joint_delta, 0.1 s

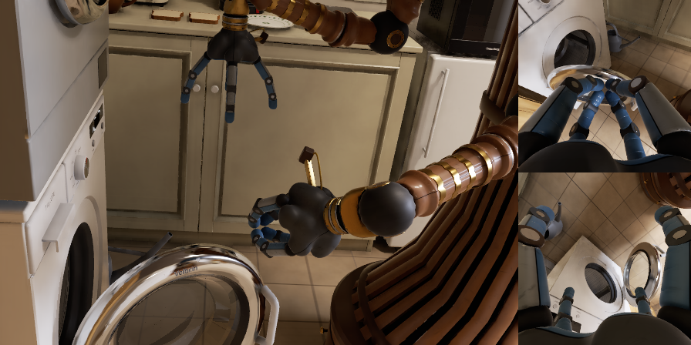R joints 2 14 -14 97 4 -110 -77, 623 -147 834, 0 0 -100, 0 100 0, 195, tips 0 -110 179, 109 0 179, 0 109 179, -109 0 179. L joints 20 -6 15 91 59 -81 34, 559 308 754, 56 -62 -55, -40 -78 48, 11, tips 0 16 179, 15 0 179, 0 -15 179, -15 0 179. Torso joints 460. Camera 667 1180 1308, -9 -89 -45, -99 6 9

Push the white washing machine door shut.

R497501504504500495499500 L497499503508500497506489t500495500i494500499m500506499r506500499 T475
